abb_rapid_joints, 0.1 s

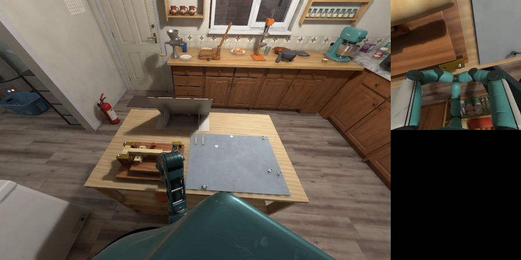R joints 48 8 132 21 -103 159, 335 -224 102, 0 0 -100, -97 26 0, 12, tips 0 -15 137, 12 7 137, -12 7 137. Torso joints 716. Base. Head -56 48. Camera 74 -66 749, 37 -55 -74, -83 -56 0
MoveAbsJ [47.8,7.8,131.7,21.1,-103.4,158.9], vmax, fine, tool0;
g_MoveTo 11.9;
Set_thumb [0.0,-14.6,136.7];
Set_index [12.0,6.9,136.5];
Set_middle [-12.4,7.1,136.7];
Set_torso [715.5];
Set_base [0.0,0.0,0.0];
Set_head [-56.1,48.1];

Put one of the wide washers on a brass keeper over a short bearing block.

MoveAbsJ [49.3,7.7,130.6,21.9,-102.6,157.6], vmax, fine, tool0;
g_MoveTo 0.0;
Set_thumb [0.0,-11.0,134.3];
Set_index [7.2,4.1,133.2];
Set_middle [-7.5,4.2,133.3];
